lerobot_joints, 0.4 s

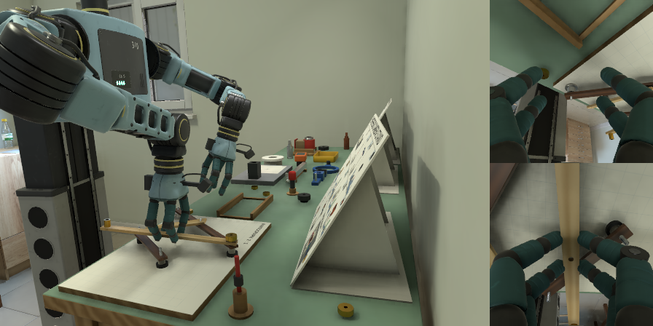R joints 69 52 -109 133 -120 77 -2, 266 -161 41, -8 -5 -100, -2 -100 6, 12, tips 18 -15 129, 19 13 129, -19 14 129, -19 -14 129. L joints 57 46 -85 121 -98 79 14, 285 87 78, -32 -20 -93, 53 -85 0, 60, tips 19 38 131, 19 -38 131, -19 -37 132, -19 38 131. Torso joints 738. Base. Camera 585 -805 326, -22 96 -20, 98 21 -5
{"right_j1.pos": 69.4, "right_j2.pos": 52.2, "right_j3.pos": -109.1, "right_j4.pos": 132.6, "right_j5.pos": -120.2, "right_j6.pos": 77.5, "right_j7.pos": -2.0, "right_grip.pos": 10, "right_thumb_x.pos": 18.5, "right_thumb_y.pos": -14.9, "right_thumb_z.pos": 128.7, "right_index_x.pos": 18.6, "right_index_y.pos": 12.9, "right_index_z.pos": 128.7, "right_middle_x.pos": -18.6, "right_middle_y.pos": 13.7, "right_middle_z.pos": 128.7, "right_ring_x.pos": -18.6, "right_ring_y.pos": -13.9, "right_ring_z.pos": 129.2, "left_j1.pos": 57.1, "left_j2.pos": 46.4, "left_j3.pos": -85.0, "left_j4.pos": 120.6, "left_j5.pos": -97.9, "left_j6.pos": 79.5, "left_j7.pos": 13.5, "left_grip.pos": 53, "left_thumb_x.pos": 18.6, "left_thumb_y.pos": 37.9, "left_thumb_z.pos": 131.1, "left_index_x.pos": 18.6, "left_index_y.pos": -37.8, "left_index_z.pos": 131.3, "left_middle_x.pos": -18.6, "left_middle_y.pos": -37.3, "left_middle_z.pos": 131.6, "left_ring_x.pos": -18.6, "left_ring_y.pos": 37.7, "left_ring_z.pos": 131.0, "t1.pos": 738.2, "forward.pos": 0.0, "left.pos": 0.0, "turn_left.pos": 0.0}

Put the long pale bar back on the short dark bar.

{"right_j1.pos": 70.4, "right_j2.pos": 54.7, "right_j3.pos": -110.0, "right_j4.pos": 133.7, "right_j5.pos": -120.0, "right_j6.pos": 77.0, "right_j7.pos": -8.4, "right_grip.pos": 0, "right_thumb_x.pos": 18.5, "right_thumb_y.pos": 3.6, "right_thumb_z.pos": 120.1, "right_index_x.pos": 18.6, "right_index_y.pos": -16.4, "right_index_z.pos": 110.9, "right_middle_x.pos": -18.6, "right_middle_y.pos": -15.7, "right_middle_z.pos": 110.9, "right_ring_x.pos": -18.6, "right_ring_y.pos": 17.4, "right_ring_z.pos": 110.5, "left_j1.pos": 57.1, "left_j2.pos": 46.4, "left_j3.pos": -85.1, "left_j4.pos": 120.7, "left_j5.pos": -98.0, "left_j6.pos": 79.5, "left_j7.pos": 13.6, "left_grip.pos": 54, "left_thumb_x.pos": 18.6, "left_thumb_y.pos": 38.1, "left_thumb_z.pos": 131.1, "left_index_x.pos": 18.6, "left_index_y.pos": -38.2, "left_index_z.pos": 131.3, "left_middle_x.pos": -18.6, "left_middle_y.pos": -37.4, "left_middle_z.pos": 131.6, "left_ring_x.pos": -18.6, "left_ring_y.pos": 37.5, "left_ring_z.pos": 131.0, "t1.pos": 738.3, "forward.pos": 0.0, "left.pos": 0.0, "turn_left.pos": 0.0}
